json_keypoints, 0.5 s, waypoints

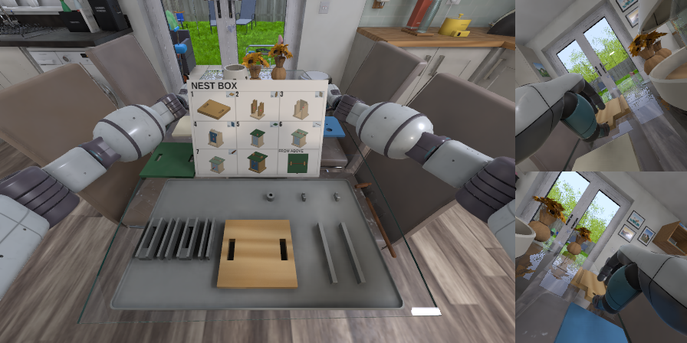R 1115 -306 51, 64 0 -77, 77 0 64, 35, tips 21 30 153, 30 85 154, 6 85 155. L 1120 293 50, 64 -1 -77, -77 0 -64, 34, tips 21 -31 152, 30 -85 154, 6 -85 155. Base. Head 0 46. Camera 259 0 469, 69 0 -72, 0 -100 0
{"right": {"points": [1038.2, -305.8, 142.8, 1094.4, -306.0, 33.3, 1136.2, -305.9, 68.5], "thumb": [21.2, 29.8, 152.7], "index": [29.6, 85.1, 154.5], "middle": [5.6, 84.7, 154.5]}, "left": {"points": [1043.6, 293.3, 142.4, 1099.7, 292.7, 33.0, 1141.2, 292.6, 67.7], "thumb": [21.2, -30.5, 152.4], "index": [30.2, -84.8, 154.5], "middle": [6.0, -85.3, 154.9]}, "base": [0.0, 0.0, 0.000], "head": [0.001, 0.802]}

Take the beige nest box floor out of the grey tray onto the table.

{"right": {"points": [988.6, -320.9, 234.6, 1022.5, -318.0, 116.5, 1069.3, -313.1, 142.2], "thumb": [21.6, 31.3, 153.6], "index": [29.6, 84.9, 154.5], "middle": [5.7, 84.8, 154.5]}, "left": {"points": [994.1, 309.3, 234.1, 1028.1, 305.7, 116.0, 1075.0, 300.6, 141.9], "thumb": [21.1, -31.0, 152.3], "index": [30.2, -84.6, 154.4], "middle": [6.1, -85.8, 154.9]}, "base": [-0.1, 0.0, 0.000]}
